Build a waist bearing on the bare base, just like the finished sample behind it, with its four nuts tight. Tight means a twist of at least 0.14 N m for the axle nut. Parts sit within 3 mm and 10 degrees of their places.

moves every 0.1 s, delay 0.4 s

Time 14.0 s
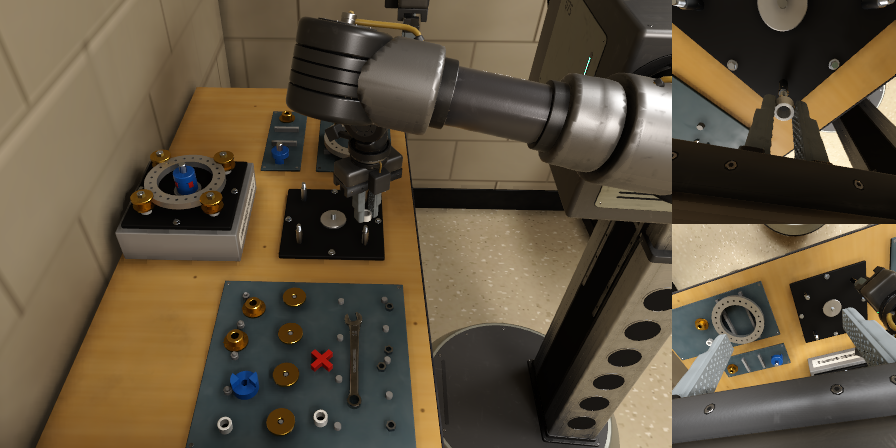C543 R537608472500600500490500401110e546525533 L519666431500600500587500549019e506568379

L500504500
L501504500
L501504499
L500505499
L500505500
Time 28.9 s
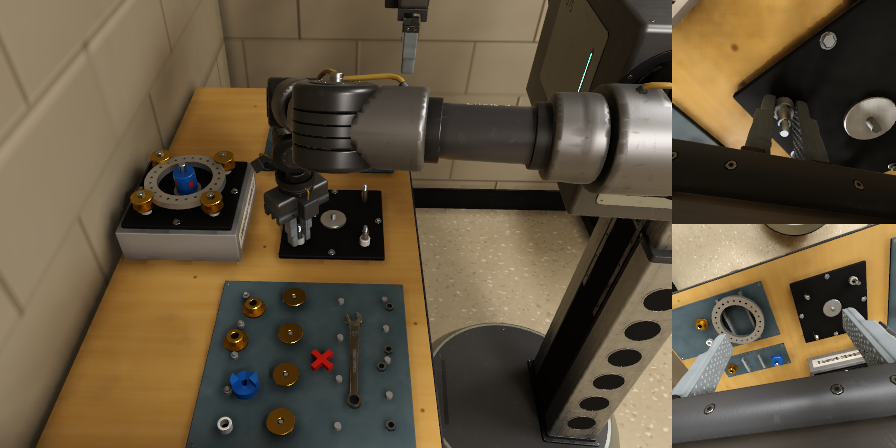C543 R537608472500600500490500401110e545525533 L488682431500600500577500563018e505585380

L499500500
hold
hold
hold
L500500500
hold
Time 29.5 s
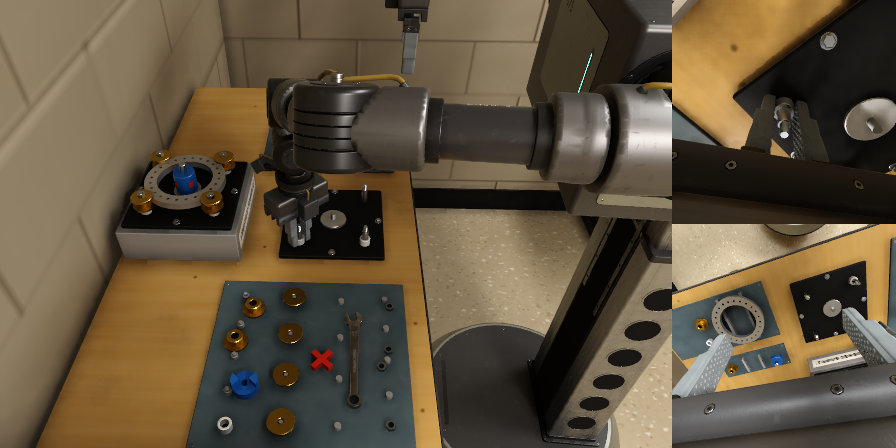C543 R537608472500600500490500401110e545525533 L488682431500600500578500563018e505585380

hold
hold
L500500500500500500517
hold
hold
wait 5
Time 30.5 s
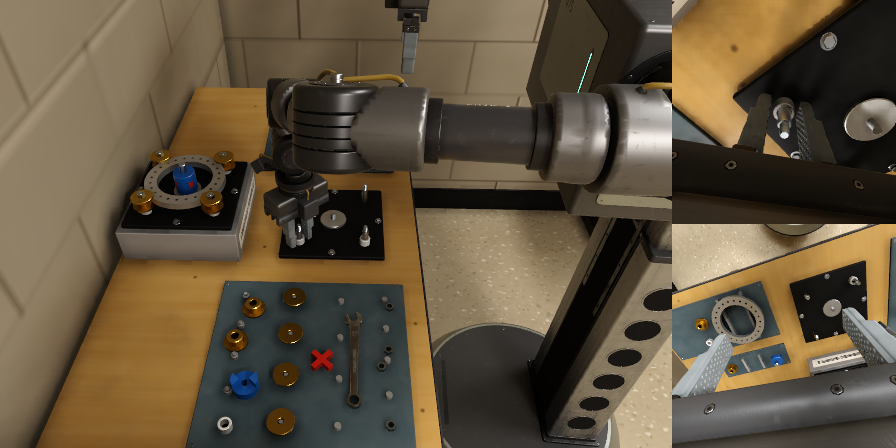C543 R537608472500600500490500401110e545525533 L488682431500600500577500563035e505585380

L500494500
L500488500
L500482499
L500479499
L500477498
L499477496
L498481487
L495485479
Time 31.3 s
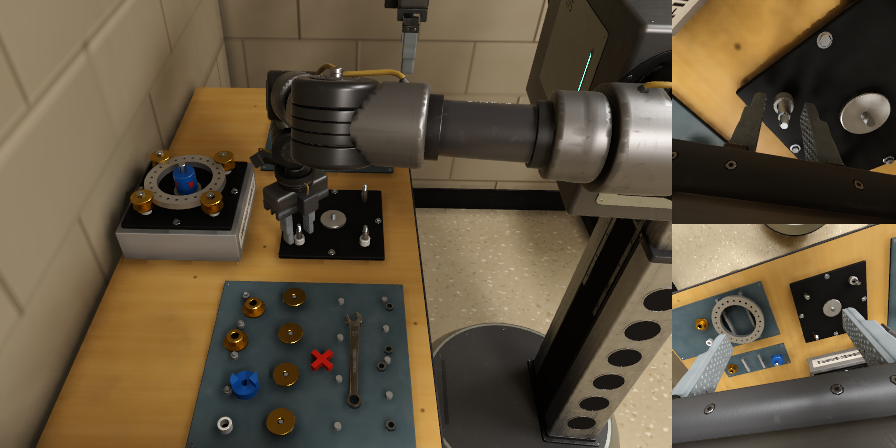C543 R537608472500600500490500401110e545525533 L488677431500600500578500563035e505581379

L493492471
L493498467e499494472
L492501462
L491501461
L491501458
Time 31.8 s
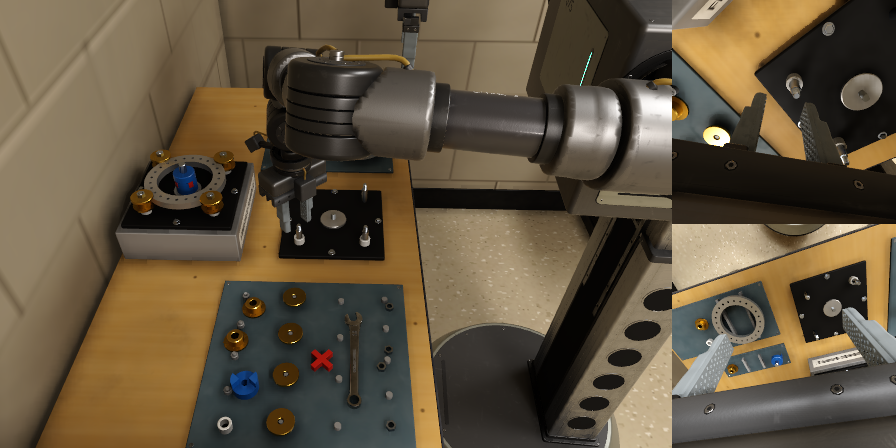C543 R537608472500600500490500401110e545525533 L486667425499600500577500563035e504575370

L491501457
L490502455
L490502454e506496467
Re500500500 L490502453
L490501453
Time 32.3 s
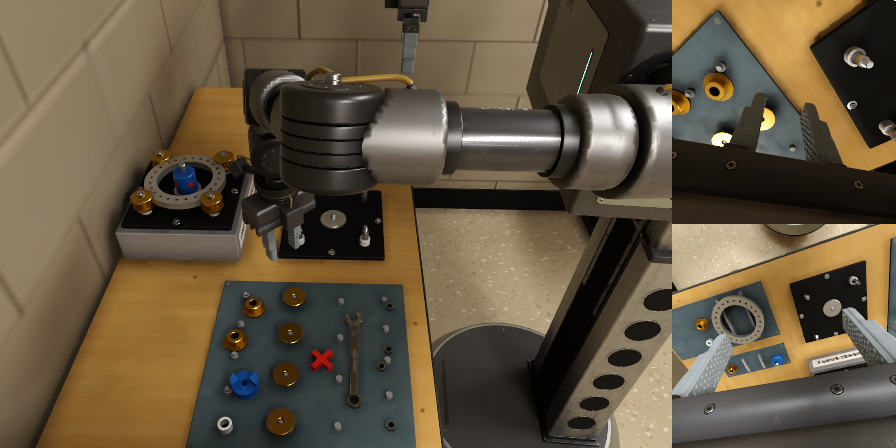C543 R537608472500600500490500401110e545525533 L481667405500600500577500563035e504574352

L490502453
L488500454e510496473
L489502455
L490501456
L490499458
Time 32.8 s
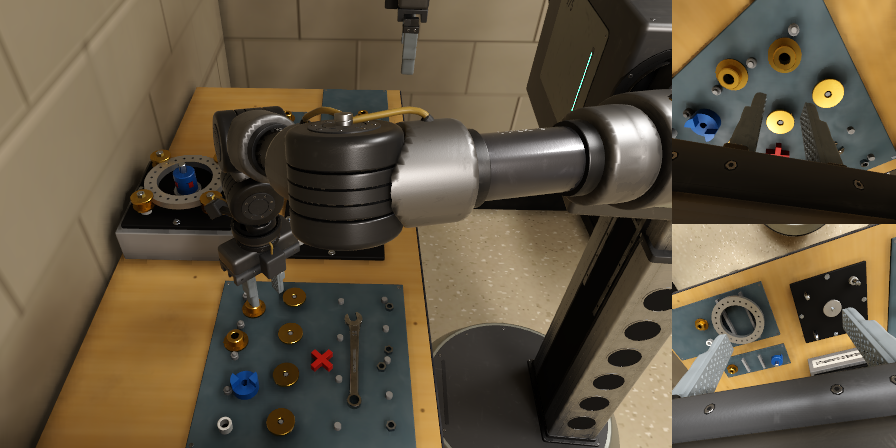C543 R537608472500600500490500401110e545525533 L476668381500600500578500563035e508573334

L491500460
L491501463
L492502465e506498488
L493503468
L494505472
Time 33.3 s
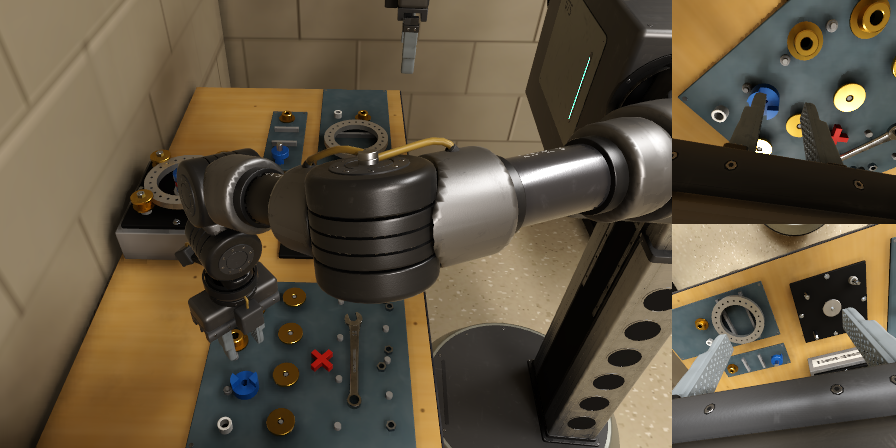C543 R537608472500600500490500401110e546525533 L470669358500600500577500563035e513573322

L496512479
L496517486
L498520493
L499520498
L500520500
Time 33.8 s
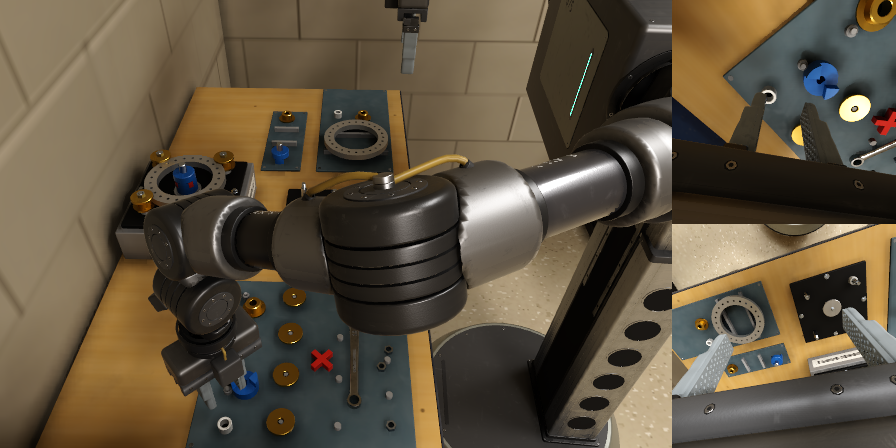C543 R537608472500600500490500401110e545525533 L466671342500600500578500563035e516574318

L500518500
L500511500
hold
hold
L501500501500501500464
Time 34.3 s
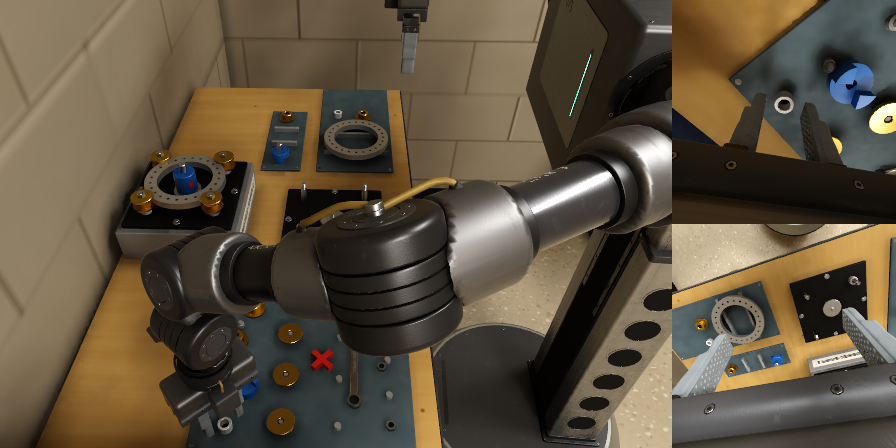C543 R537608472500600500490500401110e545525533 L465681339500600500577500563035e515581319

hold
L500500500500500500500
hold
hold
hold
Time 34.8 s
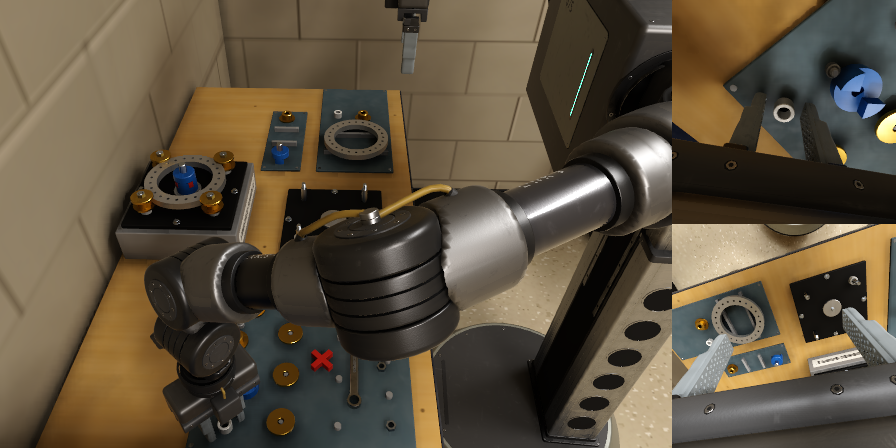C543 R537608472500600500490500401110e545525533 L465683339500600500578500563023e515582319

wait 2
R497504506500506500494e504498504
R495509513500512500488e507497508
R493511517500514500500
R492512519500514500487
R491514521500515500500
R490516523500515500494
